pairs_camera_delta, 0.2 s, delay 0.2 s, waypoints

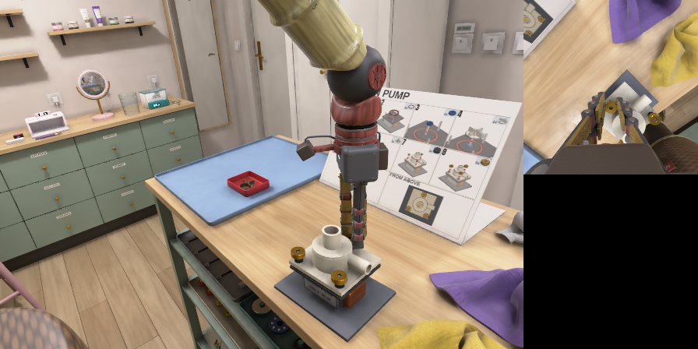R 169 104 605, 12 90 42, -6 43 -90, 23. Camera 466, -11 -90 -42

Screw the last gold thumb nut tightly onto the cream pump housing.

position x=-3 y=-3 z=+8 rotation rx=-5.6 ry=-43.5 rz=-20.4 grip=+9
